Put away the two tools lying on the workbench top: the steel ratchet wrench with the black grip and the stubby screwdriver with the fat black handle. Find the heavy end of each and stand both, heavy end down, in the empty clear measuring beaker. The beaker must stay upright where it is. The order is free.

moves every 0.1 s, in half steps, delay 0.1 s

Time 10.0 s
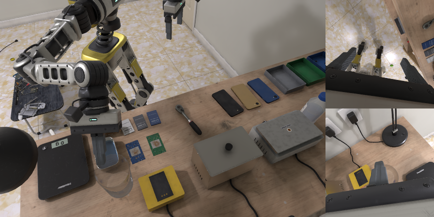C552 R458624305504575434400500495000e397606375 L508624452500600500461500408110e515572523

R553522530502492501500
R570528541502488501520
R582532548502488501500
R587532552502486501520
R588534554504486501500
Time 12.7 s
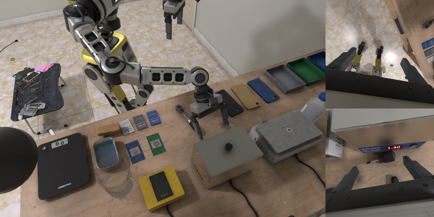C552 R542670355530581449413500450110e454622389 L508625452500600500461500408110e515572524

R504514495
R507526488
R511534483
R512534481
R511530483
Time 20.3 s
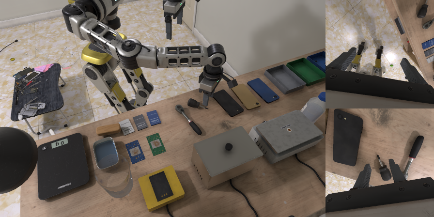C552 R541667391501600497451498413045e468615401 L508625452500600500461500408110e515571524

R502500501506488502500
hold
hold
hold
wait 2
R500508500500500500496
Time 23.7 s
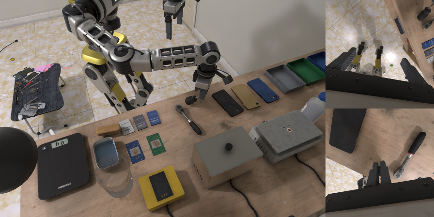C552 R534664395501600499462500408006e462615394 L508625452500600500461500408110e515571524

R474446511
R484454507
R491470505
R497484501
hold
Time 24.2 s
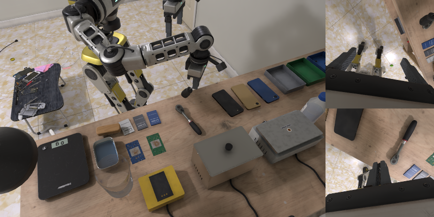C552 R527653398500600500462500408006e457612390 L508624452500600500461500408110e515572524

R500500500
hold
R498498499500500500505
R495486496498502499500
R489470489497508497500
R479446477492514493500
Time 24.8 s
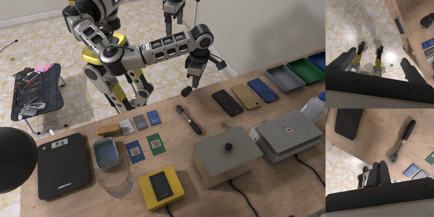C552 R527651397500600499461500408006e457611389 L508625452500600500461500408110e515572523

R468430461488520491500e461460474
R457436446488522491500
R447454432488524491500
R442472419488524491500
R438478411489522489500
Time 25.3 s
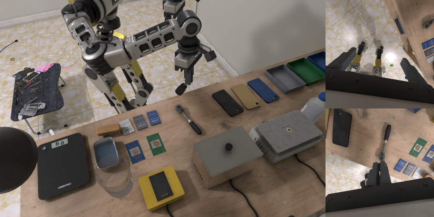C552 R518637386507599489445495416006e445604382 L508625452500600500461500408110e515571523

R437482410489522489500
R435482410488522491500
R433482413488522491500
R433482415488522491500
R435482414488524491500
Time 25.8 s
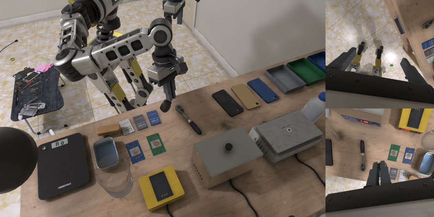C552 R500632362513596477429493430006e425604375 L508625452500600500461500408110e515571524

R437480410488524491500
R437482410488522491500
R435484414487522489500
R433484415487522489500
R433482415487524490500
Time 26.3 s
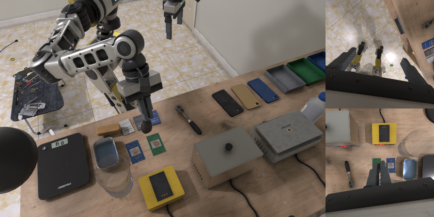C552 R483627338516592464415494447006e410604374 L508625452500600500461500408110e515571524

R433484415488524491500
R433488413487524490500
R435494414487524490500
R440496423488522491500
R456496444490516492500
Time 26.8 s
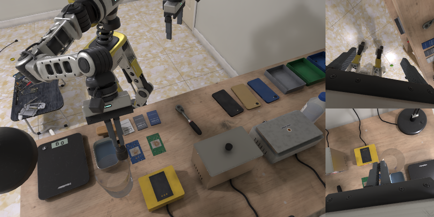C552 R465624315514586450405497468006e399604375 L508625452500600500461500408110e515571524

R473498466493510495500
R487500484
hold
hold
hold
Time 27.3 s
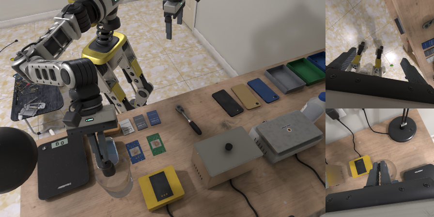C552 R458623307513583445403500476006e396605375 L508625452500600500461500408110e515571524

R503508499500500500509
R503520499
R501538498
R497550497499500497500
R497560497
R497564497
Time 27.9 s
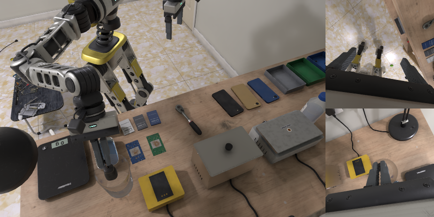C552 R458631306514582445403500476006e394606376 L508625452500600500461500408110e515571523

R501566498
R503570499
R502572501
R502572501
R500560500
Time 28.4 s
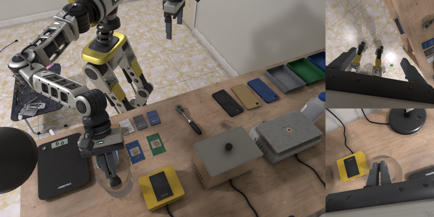C552 R458649305514582445403500476006e391607377 L508625452500600500461500408110e515571524

R502544501
R500532500
R500524500
R498516499
R498508499
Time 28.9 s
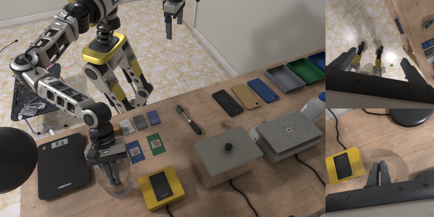C552 R459661305514582445403501476006e392609377 L508625452500600500461500408110e515571524

R498504499499500502509
hold
hold
hold
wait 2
R498504499502500501515
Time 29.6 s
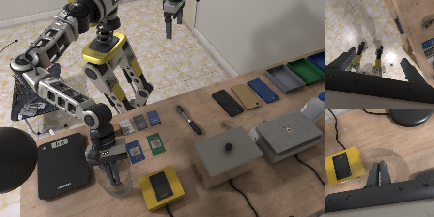C552 R459662305514582444403500476006e392609376 L508625452500600500461500408110e515571523

R498504499502500501511
R500502500
hold
hold
hold
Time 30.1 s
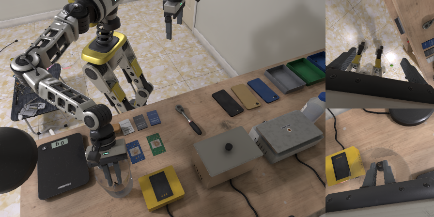C552 R458662305514582445403500476017e392609376 L508625452500600500461500408110e515571523

hold
hold
hold
R498490506
R497480514
R492460527
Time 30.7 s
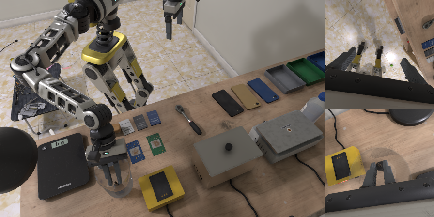C552 R458662306514582445403500476017e392609377 L508625452500600500461500408110e515571523

R492444538
R489434545
R493434549500500500504
R513452548504498501500
R538476550507496503509
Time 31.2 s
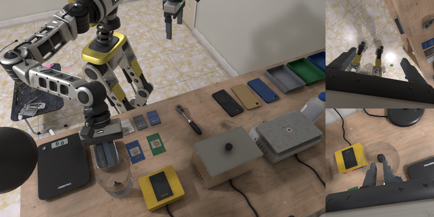C552 R456647316514582444403500476019e384606379 L508625452500600500461500408110e515571523

R564502556511492504500
R580518560514490508507
R586526560516488508500
R587526558517488507506e575510485
R587526556515490506500
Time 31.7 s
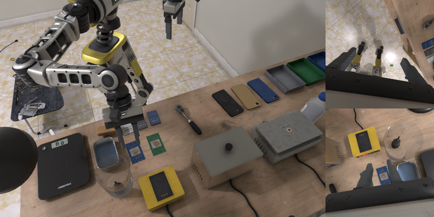C552 R473647330513588454405498469035e397608375 L508625452500600500461500408110e515571523

R588524554515490506504
R590528555515488506500
R588528554515488506503e587506504
R585528557515488506500
R585526557515490506500
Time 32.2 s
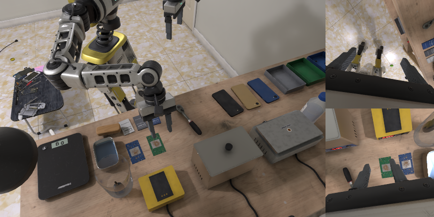C552 R499655347512595470409498458048e424611375 L508625452500600500461500408110e515571523

R585532557515490506500
R586536555515488506500
R581538551513488505500
R572536546511490504500
R554528537509494504500
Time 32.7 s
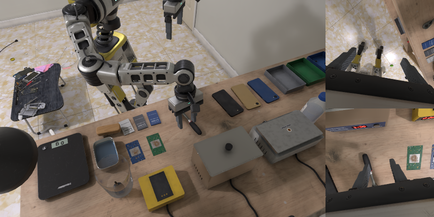C552 R519663360509598483414499450048e443614381 L508625452500600500461500408110e515571523

R534518522506496500500
R516508508503498499500
hold
hold
R500500500
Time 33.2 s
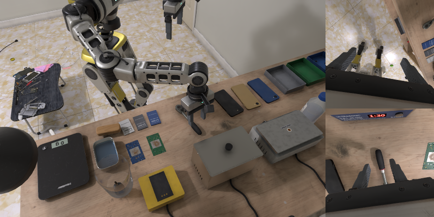C552 R527667366508599488415500447048e453615387 L508625452500600500461500408110e515571523

R500500500500500500497
R500506500500500500507
R502516501500500500491
R502532501
R503544499
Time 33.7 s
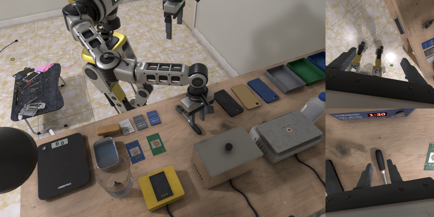C552 R528671366508599488415500447036e453617387 L508625452500600500461500408110e515571523

R503546499500498500497
R503540499
R503532499
R501528496
R501520496
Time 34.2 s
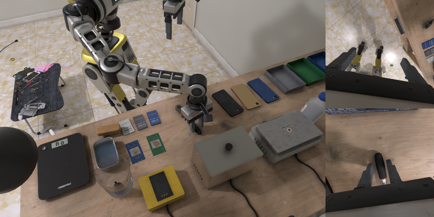C552 R528680365508599488416500446033e454620389 L508625452500600500461500408110e515571523

R501512498
hold
hold
R500500500500500500467
hold
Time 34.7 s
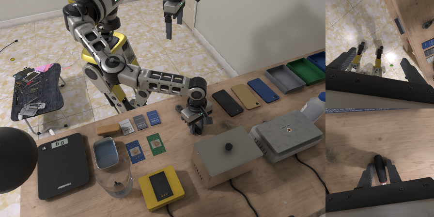C552 R528683365508599488416500446033e454621389 L508625452500600500461500408110e515571523

hold
hold
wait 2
R499482504496500499508
R498460506493500495500
R496436511491500494500
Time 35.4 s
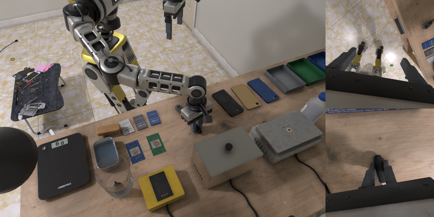C552 R528680365509599487416500446020e454621389 L508625452500600500461500408110e515571523

R489422517490500494508
R483418526488500493500
R476420533488502491500
R471428540488502493500
R468438548488500493500
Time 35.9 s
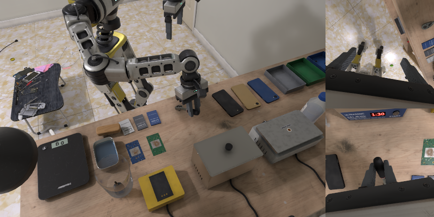C552 R524660372516596476416500446021e444614382 L508625452500600500461500408110e515571523

R468444554486500492500
R467448556487500490500
R467448551487500490500
R468446548488500493500
R477450536491500494500
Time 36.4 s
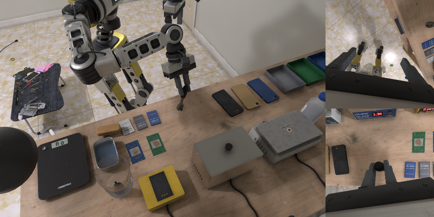C552 R514645387524590463416500446020e436609378 L508625452500600500461500408110e515571523

R487458523495500496500
R494476510
R499490504
hold
hold
R495480496498502499490
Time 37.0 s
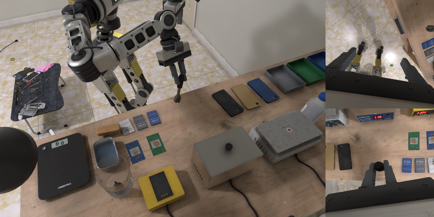C552 R512639390526588461416500446020e436607378 L508625452500600500461500408110e515571523

R488460487498504499500
R477438471498506499500
R465428454496508499500
R452440436496510499500
R443460421496512499500
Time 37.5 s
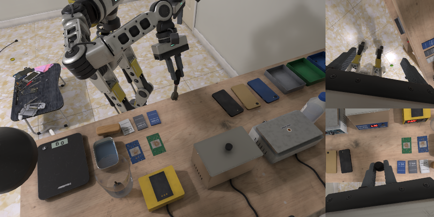C552 R508627384524587458414500449020e433603377 L508625452500600500461500408110e515571523

R435470414496512499500
R434472411496510499500
R434476411496510499500
R437480410496510499500
R435476408496510499500
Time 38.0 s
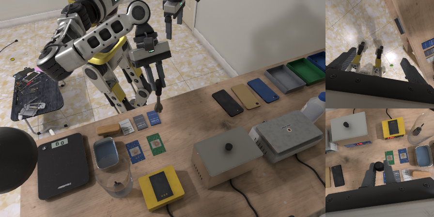C552 R491619361521586453409500458020e415602374 L508625452500600500461500408110e515571524

R434472407496510499500
R432472406496512499500
R431476408496512499500
R433482409496510499500
R433486409496510499500
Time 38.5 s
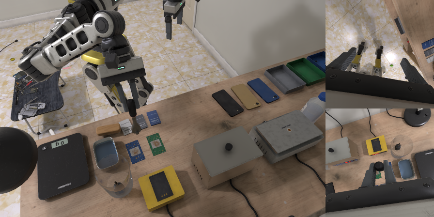C552 R473613336518584449405500467020e402602375 L508625452500600500461500408110e515571524

R434492411496510500500
R438502417496510500500
R458526444496508499500
R476552473
R493566495498502499500
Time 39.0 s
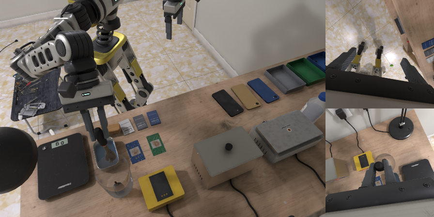C552 R457613315514583446403500476020e395603376 L508625452500600500461500408110e515571524

R500572504496500499500
R501574509494500498500
R497576512492500499500
R498574510492500499500
R501570509492500499500
